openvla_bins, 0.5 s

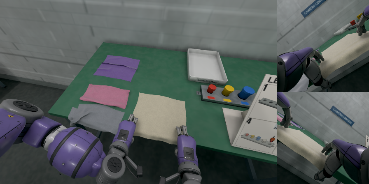R 171 205 539, 11 11 99, 17 -98 9, 72, tips 15 3 125, 24 90 125, 6 90 125, -10 40 66. L -27 170 563, 9 23 97, -18 96 -21, 72, tips 15 -3 124, 24 -90 125, 6 -91 125, -10 -40 66. Base. Head 12 50. Camera 540, 0 -64 -77

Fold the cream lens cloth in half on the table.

129 126 133 128 128 128 192 128 128 128 128 128 128 128 128 128 128 128 128 128 127 133 128 128 128 192 128 128 128 128 128 128 128 128 128 128 128 128 128 128 128 128 128
